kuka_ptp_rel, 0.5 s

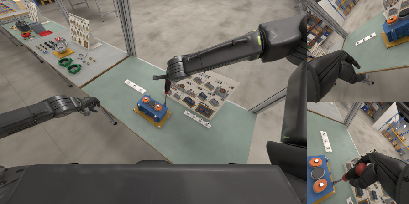R joints 117 27 -126 117 61 -62 103, 506 -76 1148, -1 -1 -100, 100 -5 -1, 33, tips 13 17 104, 20 62 105, 5 61 105, -9 36 47, -18 36 42. L joints 35 87 -61 127 42 -42 50, 421 325 1042, 0 0 -100, -99 17 0, 10, tips 13 -24 105, 13 -56 106, 5 -37 62, -9 -34 55, -18 -33 50. Torso joints 892. Base. Head 0 56. Camera 125 3 1550, 56 0 -83, 0 -100 0

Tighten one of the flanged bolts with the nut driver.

R: PTP_REL {A1 -6.63, A2 9.84, A3 5.37, A4 -9.84, A5 37.76, A6 21.36, A7 -87.27}
R: GRIP(37.3)
R: SET_thumb({thumb_x -1.1, thumb_y -0.9, thumb_z 0.0})
R: SET_index({index_x 0.0, index_y 0.9, index_z 0.0})
R: SET_middle({middle_x 0.0, middle_y 1.9, middle_z 0.0})
R: SET_ring({ring_x 1.3, ring_y -2.9, ring_z 4.3})
R: SET_little({little_x -0.5, little_y -1.4, little_z 4.3})
L: PTP_REL {A1 -0.05, A2 0.02, A3 -0.05, A4 -0.27, A5 0.14, A6 0.30, A7 -0.19}
L: GRIP(9.6)
